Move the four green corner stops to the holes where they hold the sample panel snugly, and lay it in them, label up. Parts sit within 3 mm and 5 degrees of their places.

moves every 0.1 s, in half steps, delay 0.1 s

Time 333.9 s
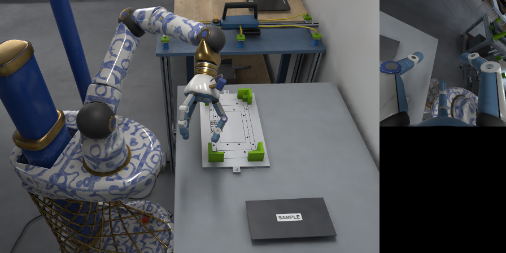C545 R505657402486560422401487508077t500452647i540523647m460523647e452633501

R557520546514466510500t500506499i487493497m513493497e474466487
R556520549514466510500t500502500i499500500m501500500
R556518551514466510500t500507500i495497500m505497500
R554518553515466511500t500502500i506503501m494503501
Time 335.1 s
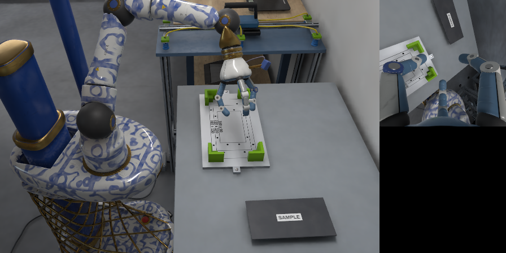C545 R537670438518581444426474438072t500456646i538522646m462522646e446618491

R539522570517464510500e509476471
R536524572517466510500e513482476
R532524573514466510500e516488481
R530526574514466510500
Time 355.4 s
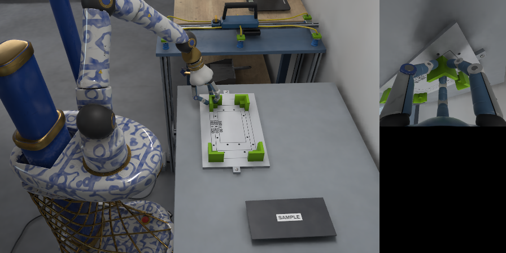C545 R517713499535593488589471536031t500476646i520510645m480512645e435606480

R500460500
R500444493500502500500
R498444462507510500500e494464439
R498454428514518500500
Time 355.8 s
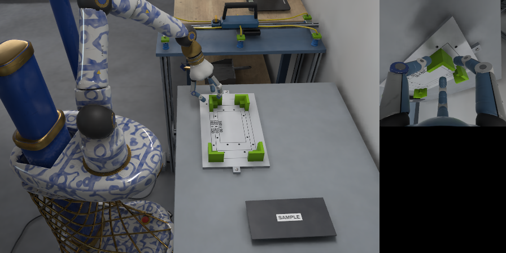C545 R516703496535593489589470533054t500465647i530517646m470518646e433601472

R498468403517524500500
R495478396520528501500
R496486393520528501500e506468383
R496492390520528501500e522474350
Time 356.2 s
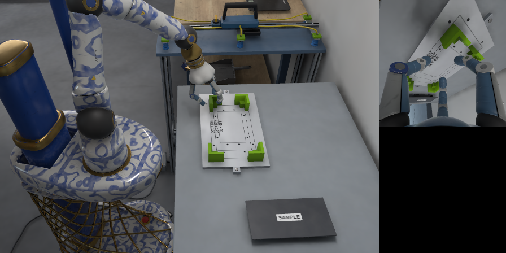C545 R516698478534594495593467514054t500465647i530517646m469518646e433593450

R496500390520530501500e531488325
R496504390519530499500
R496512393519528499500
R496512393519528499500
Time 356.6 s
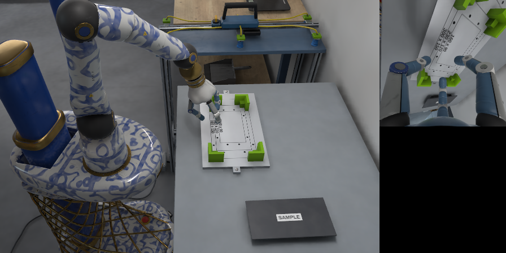C545 R515699452534594504593467487054t500465647i530517646m469518646e437593415

R495514396519528499500
R496516403517526500500
R497514426513520501500
R499510450507514500500
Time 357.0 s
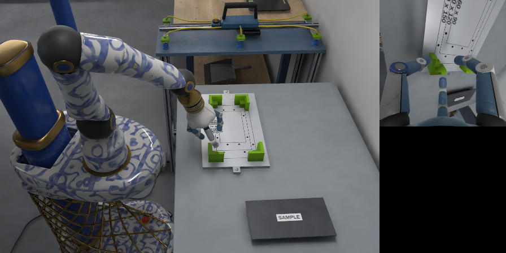C545 R514702433535593510589470467054t500465647i530517646m469518646e431598399

R499506474
R499504491500504500500
R502502499
R503500500500500500500
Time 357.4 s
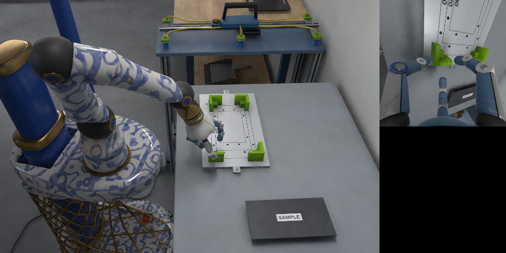C545 R514703430536593510588470463054t500465647i530517646m469518646e430598398

hold
R500500500
hold
hold
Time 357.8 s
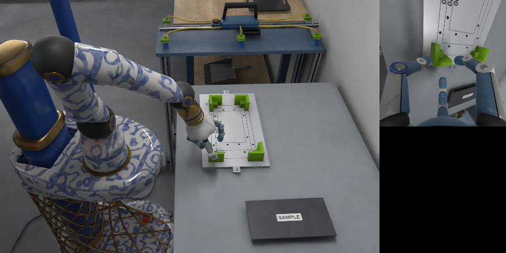C545 R514703430536593511588470463054t500465647i530517646m469518646e430598398

hold
R497516502499500498500t500506500i495498500m504497500
R494532502t500512500i491495500m509495500
R494542502500502497500t500513500i490495500m510494500
R497542500t500513500i490494500m510494500
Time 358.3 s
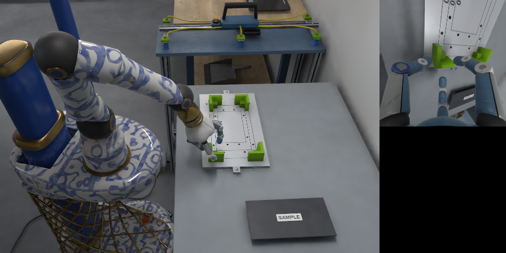C545 R513707430537593510588469463042t500472647i525515646m474515646e434596403

R500532500t500511500i490494500m510494500
R500518500t500506500i491495500m510494500
R499508498t500501500i496497500m504498500
Ri499499500m504498500
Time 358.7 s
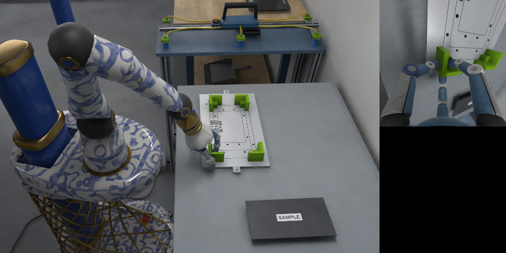C545 R513713430537592511587469463019t500483647i516509647m485509647e438596406

Rt500507497i493496496m506497497
R500502500498500501500t500513494i486493492m512493493
R500496500t500517492i481490489m516491489
R500488500
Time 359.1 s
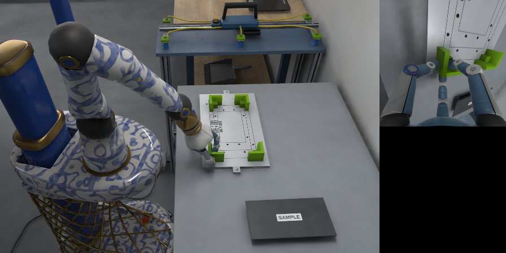C545 R513713430537592510587469463015t500485646i514509646m486508646e437596406

R500478500t500512494i486491492m513492492
R500474500t500510495i487492493m511493494
R503476505t500512494i486491492m512492493
R506484515t500510496i488492494m510494495
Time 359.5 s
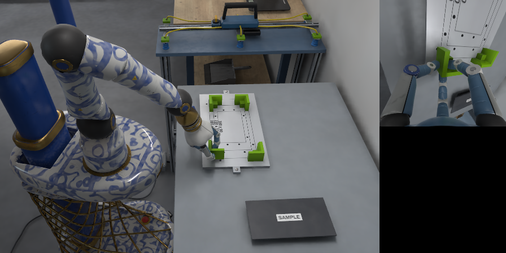C545 R513708431537592510587469463015t500485646i514508646m486508646e433596404

R513492532t500511495m511493494
R518496543t500512494i486491492m513492493
R515502536t500514493i484490491m514491491
R509508520i483489490m515490491
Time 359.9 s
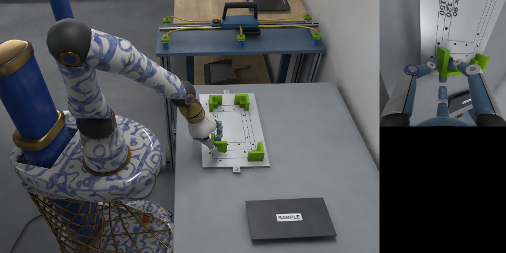C545 R516708438537592510587469463015t500485646i514508646m486508646e438595410

R504508509
R502506503t500512494i486491492m513492493
Rt500510496i489492494m510494495
hold
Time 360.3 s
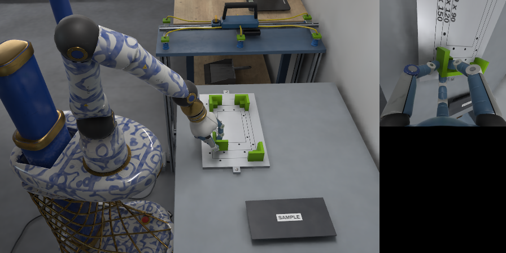C545 R517709439537592510587469463015t500485646i514508646m486508646e440594411

Rt500510495
R500502500
hold
hold
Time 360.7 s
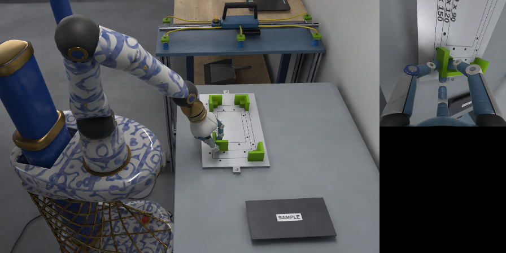C545 R517709439537592510587469463016t500485647i514508646m486508646e440594412

hold
R499502498505498504500
R499506498510496508500
R500506497
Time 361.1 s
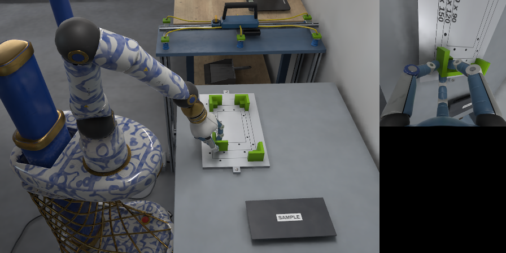C545 R517710439535593514589472463016t500485647i514508646m486508646e441596406

R499504498
R498504501
R500508500
R502514499
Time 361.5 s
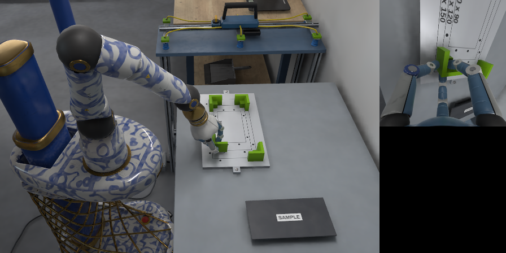C545 R517712439534593515589473463016t500485647i514508646m486508646e442597405

R500516500
hold
hold
R500502500t500512494i488491493m512492493
Rt500513494i486490492m514491492
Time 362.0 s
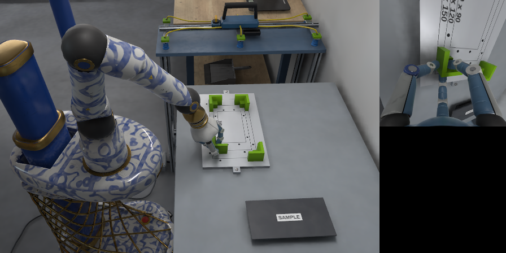C545 R517713439534593515589473463017t500484647i515508646m485508646e444597406

Rt500515493i484489491m515490491
Rt500511495i488491494m512493494
Rt500504498i496497498m504498498
Rt500499500i501500500m499500500
R500500500t500498500i501501500m499501500
Rt500498500i502501500m498501500
Rt500498500i502501500m498501500
R500496500t500493500i505503500m495503500
R500490500t500488500i511506500m490506500
R500480500t500484500i514508501m486508501
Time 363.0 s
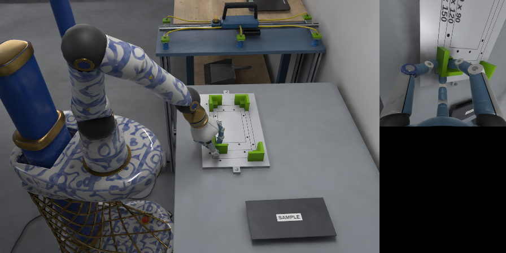C545 R517712439534593515589473463030t500477647i520512646m480511646e443597406

R500458500501500502500
R509440499501502502500i506504500
R542440490499512508500
R579452484498524514500e553510499
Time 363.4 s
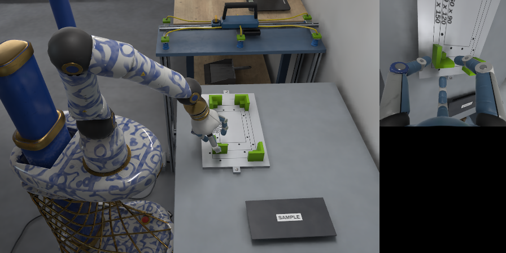C545 R520702438532594513588475460054t500465647i530518647m470517647e439597403

R604470481495530518500e590520500
R610486479495532518500e610534496
R610504479495532518500e619548495
R604518478494532516500e615556497
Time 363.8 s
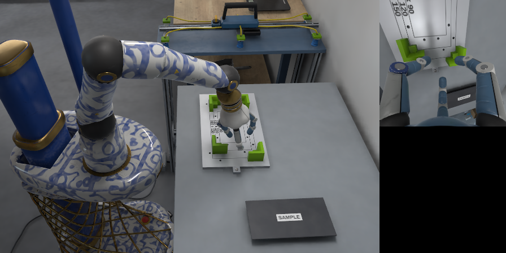C545 R545699433519598505579488439054t500465647i531518646m469518647e461604401

R581520483494526512500
R552516488496518508500
R527510493497508502500
hold
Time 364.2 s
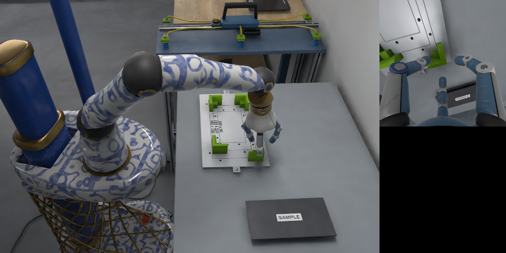C545 R554702431513599501572491432055t500465647i531518646m469518647e475612402

R500502500
hold
hold
hold
hold
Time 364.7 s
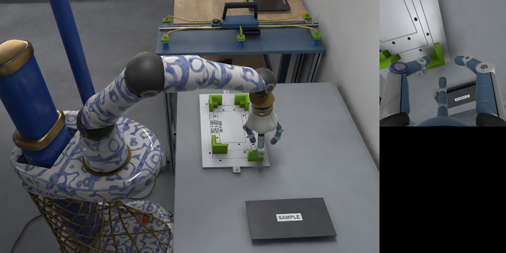C545 R554703431514599500572490432055t500465647i531518646m469518647e475612402

R500514500t500506500i496497500m506497500
R499528498t500512500i491494500m510494500
R500536497500500497500t500513500i490494500m511494500
R499536498t500513499i490494500m511493499
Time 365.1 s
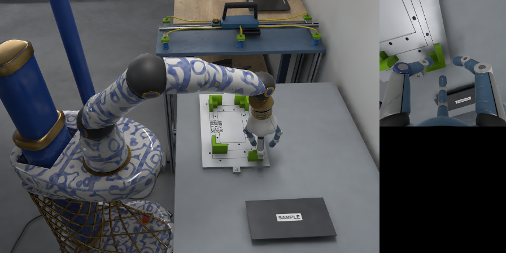C545 R554707430515599500572490432037t500475647i524514647m477513647e476613401

R500528500t500511500i490494500m511494500
R500518500t500505500i491495500m505497500
Ri495498500m505497500
Rt500501500i499500500m502499499
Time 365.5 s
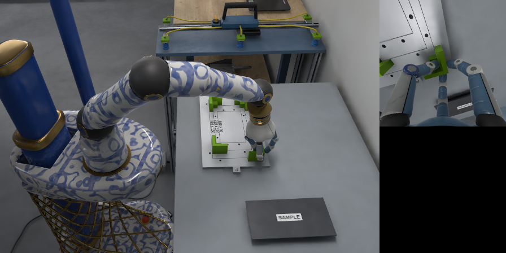C545 R554711430515599501572489432017t500484646i515509647m485509647e477614401

Rt500505498i494496497m509494496
Rt500511495i487492492m515491491
R500498497t500514493i483490489m518489488
R500490500i484491490m517489489
R500478500
R500470500i486492491m516490490
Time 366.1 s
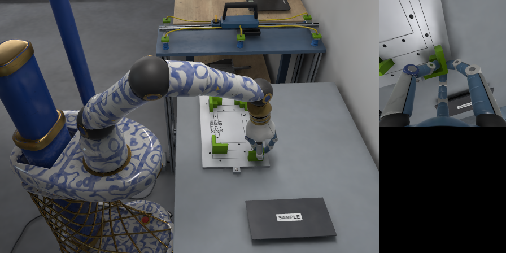C545 R554708430515599501572489432014t500485646i513507645m487508646e476613402

R499474506
R493484515e495494503
R485492530e497494510
R480498541e497492517
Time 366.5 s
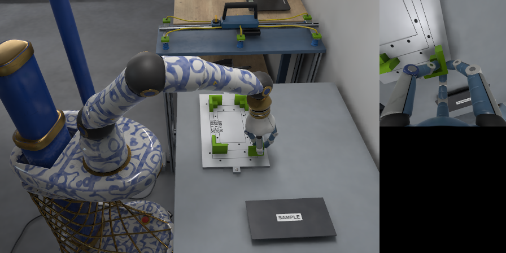C545 R552706435515599500572489432014t500485646i513507645m487508646e475612403

R485502538e501494516
R491506521
R496508508
R500506503
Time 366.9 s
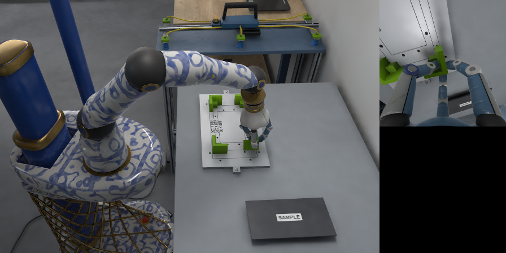C545 R550707439515599500572489432014t500485646i513507645m487508646e475611405

Ri486492492m516489490
R500502500
hold
hold
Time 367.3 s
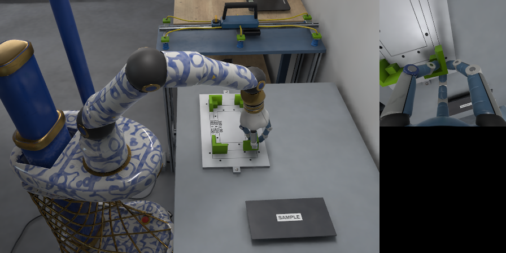C545 R550707439515599501572489432014t500485646i513507645m487508646e475611405

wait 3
R502502499501500509500
R502506499503500515500i487492493m515488490
R501506502502500510500
R498504501
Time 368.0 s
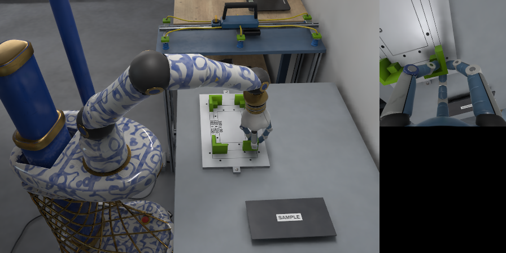C545 R551708439509600502573495432014t500485646i513507645m487507646e478614404

R498504501
R500508500
R500514500
R500516500
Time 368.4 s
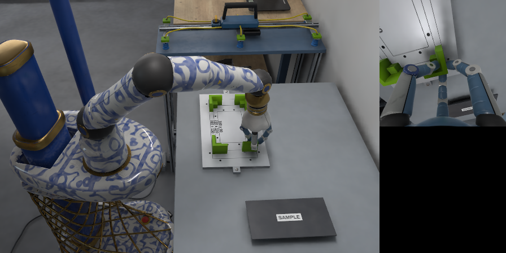C545 R550710439508600502573495432014t500485646i513507645m487507646e479614404

R500510500
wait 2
Rt500511495i490494495m512491493
R500500500t500504499i497498499m504497498
Rt500499500i501500500m499500500
R500500500t500499500i501501500m499501500
R500498500t500498500i501501500m499501500
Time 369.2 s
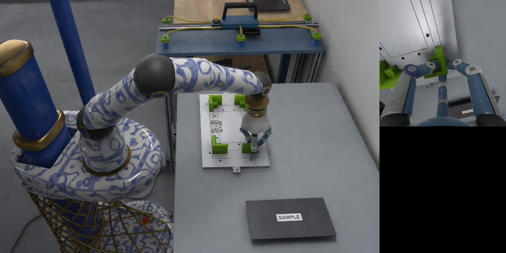C545 R550711439509600502573495432017t500483646i515508646m485509647e479615404

R500496500t500498500i502501500m498501500
R500490500t500494500i505503500m494503500
R499480498t500487500i510506501m490506500
R499460498t500483500i515508501m486508500
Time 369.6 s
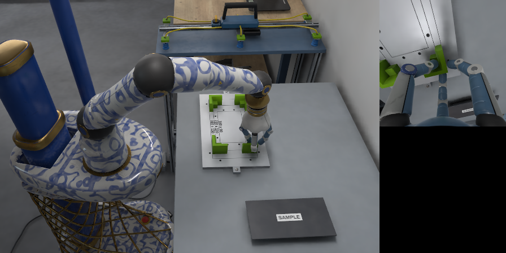C545 R550708439508600502573495432033t500474646i521512646m479512647e479614404

R501446494499498498500t500482500i517510501m484509500
R503448469495490493500t500482500i518510500m483510500e471484491
R505460441492480489500t500482500i518510500m483510500e462482478
R504476422490474485500t500482500i517510500m483510500e457482474
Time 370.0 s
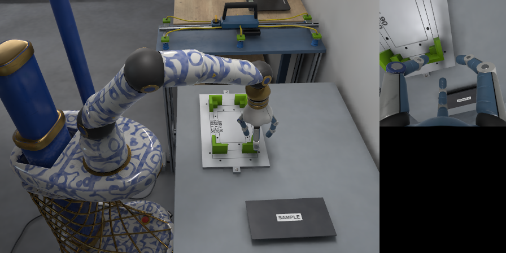C545 R551699430515599499579488440078t500452647i541524647m460523647e472610403

R504488419489472484500t500482500i517510500m483510500e457484474
R505496413487470485500t500482500i517510500m483510500e459492470
R505498409489470488500t500480500i517510500m483510500e465500464
R506504403491468494500t500481499i516510499m483509499e475512454
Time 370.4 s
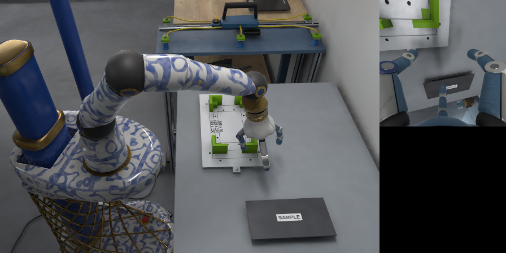C545 R552698412525597496588475459126t500428647i562536648m439535647e464608396

R506510401493466500500t500486500i512507499m487507499e488526445
R508516404494468509500e503540442
R509522408496470515500m497502500
R511526414499472520500
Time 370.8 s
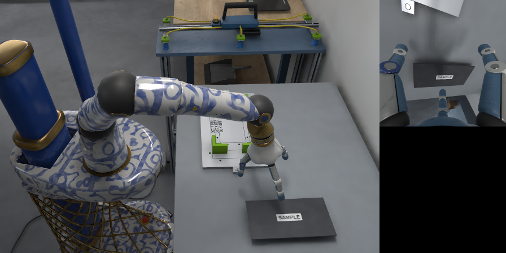C545 R554701392519598498597481482142t500418647i571541646m429541646e464616384

R510526420499472523500
R508526424499474523500
R506526432498476521500
R505520448499482516500
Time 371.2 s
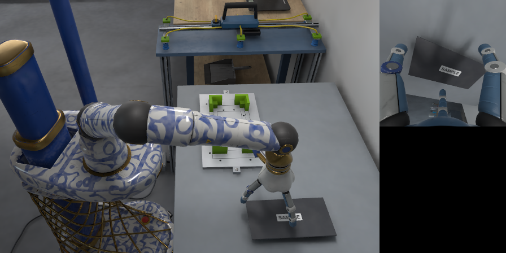C545 R555706378505600501600495499142t500418647i571541646m429541647e472628378

R505514465498488511500
R502508482
R501506494
hold
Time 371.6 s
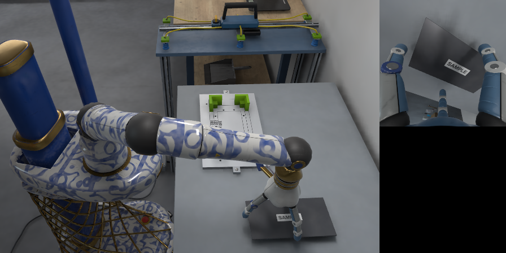C545 R555709373500600500600500504142t500418647i571541646m429541647e475632377

R500500503500500500500
hold
R500500500
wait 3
R500508503
R500520503499500498500
